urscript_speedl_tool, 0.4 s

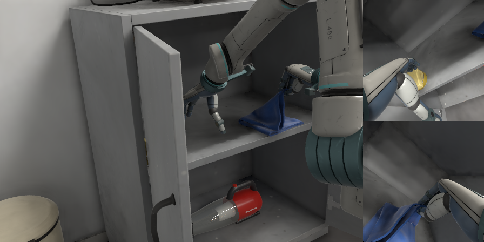R 298 361 1153, -34 75 57, -36 -66 65, 1, tips 14 36 123, 21 52 120, 4 51 125, -12 48 120, -28 50 106. L 35 376 940, 0 100 0, 61 0 -79, 93, tips 15 25 115, 22 -118 109, 4 -120 113, -13 -121 110, -29 -115 88. Camera 492, -2 36 93, 100 7 0

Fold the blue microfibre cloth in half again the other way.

speedl(in_tool([0.010, 0.021, -0.019, 0.00, 0.00, 0.00]), a=5) # right
rq_move(255) # right
set_thumb([0.000, 0.000, 0.000]) # right
set_index([0.000, 0.000, 0.000]) # right
set_middle([0.000, 0.000, 0.000]) # right
set_ring([0.000, 0.000, 0.000]) # right
set_little([0.000, 0.000, 0.000]) # right
speedl(in_tool([0.000, 0.000, 0.000, 0.00, 0.00, 0.00]), a=5) # left
rq_move(0) # left
set_thumb([0.000, 0.000, 0.000]) # left
set_index([0.000, 0.000, 0.000]) # left
set_middle([0.000, 0.000, 0.000]) # left
set_ring([0.000, 0.000, 0.000]) # left
set_little([0.000, 0.000, 0.000]) # left
